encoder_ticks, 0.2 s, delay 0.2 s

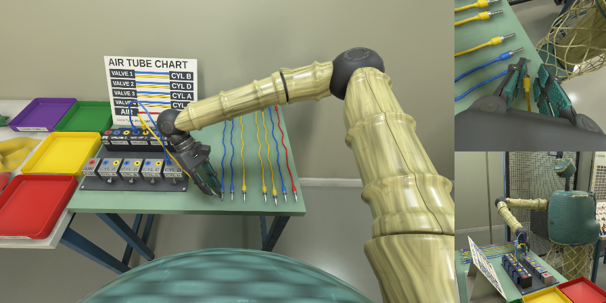R joints 97 11 71 106 120 99 -135, 486 63 867, -44 -47 -77, -73 68 0, 25. Torso joints 608. Camera 128 1 1453, 65 1 -76, 2 -100 0
3146,2169,2850,3259,3409,3174,510,25,608

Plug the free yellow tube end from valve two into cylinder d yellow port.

3139,2166,2845,3253,3401,3170,508,25,608
